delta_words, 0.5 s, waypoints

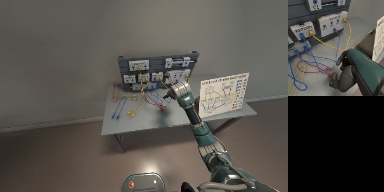R 158 501 447, -41 88 23, 74 18 65, 12, tips 18 27 106, 17 67 108, 7 43 74, -10 40 66, -21 39 60. Base. Head -5 48. Camera 1450, 0 74 67, 100 0 0

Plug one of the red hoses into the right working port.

R right 4 down 152 near 4 tipaway 5 cw 14 tipright 8 open 1t499499501i500500500m500500500r500500500l501500499 B500500500 E499500
